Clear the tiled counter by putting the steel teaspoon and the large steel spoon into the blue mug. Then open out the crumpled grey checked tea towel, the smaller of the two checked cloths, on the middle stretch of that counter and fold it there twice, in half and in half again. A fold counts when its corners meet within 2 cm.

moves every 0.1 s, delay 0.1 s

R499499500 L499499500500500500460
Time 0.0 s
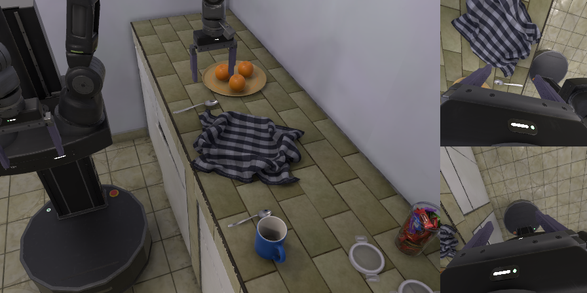C544 R391656399500600500406500465110e312583429 L497657493500600500406500465110e413580496

L501504489500505500460
R498500501 L505513472500513500460
L507519461500518500500
L508520458500519499500
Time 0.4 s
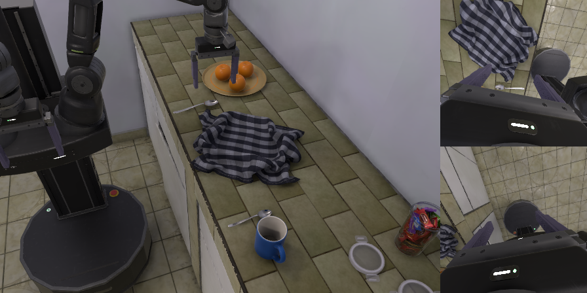C544 R391656400500600500406500465110e312583429 L499661485499600500403499478108e415580496

L508520459500518499460
L507519459499518500460
L507519459499519500460
L508519459499519499460
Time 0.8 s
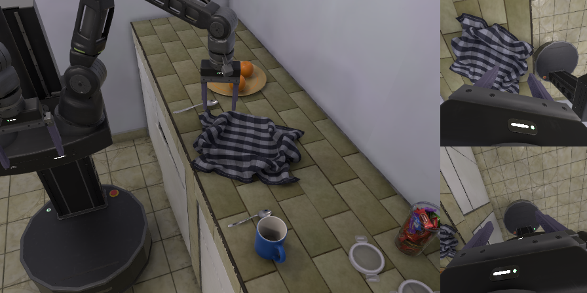C544 R391656400500600500406500465110e312583429 L503670466499600500400499506072e425583496

L508520459500519499467
L508519459500519499500
L508520459499519499500
L508520459499518500500
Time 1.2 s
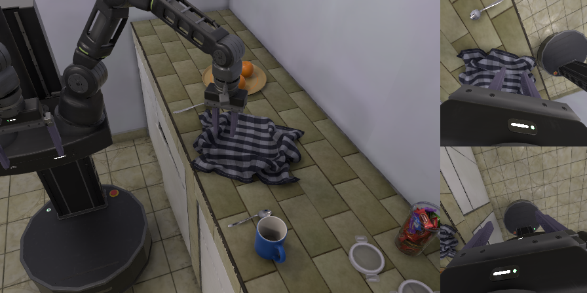C544 R391656399500600500406500465110e312583429 L507679448500600501406499535036e437589493

L507519459500518500500
L507519459500519499500e527523485
L508519459499519499500
L509520460499518499500
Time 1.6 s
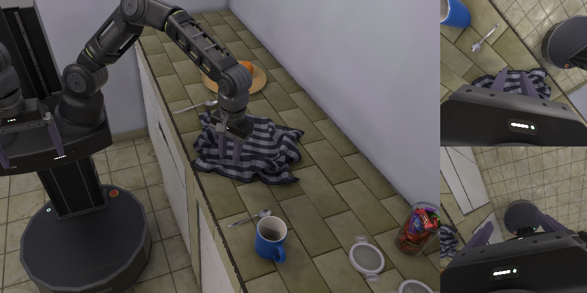C544 R391656399500600500406500465110e312583429 L511688429499600501420499560034e449598486

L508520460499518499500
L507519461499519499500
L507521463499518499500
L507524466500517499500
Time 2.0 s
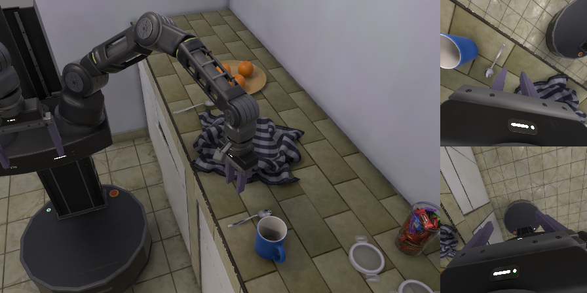C544 R391656399500600500406500465110e312583429 L515698411500600500440500580034e459611475

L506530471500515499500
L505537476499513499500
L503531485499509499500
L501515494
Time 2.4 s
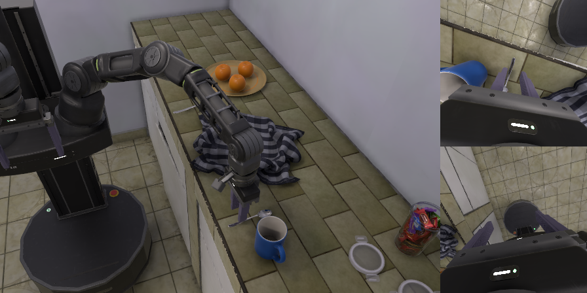C544 R391656399500600500406500465110e312583429 L517712399499600500459500591034e464625463

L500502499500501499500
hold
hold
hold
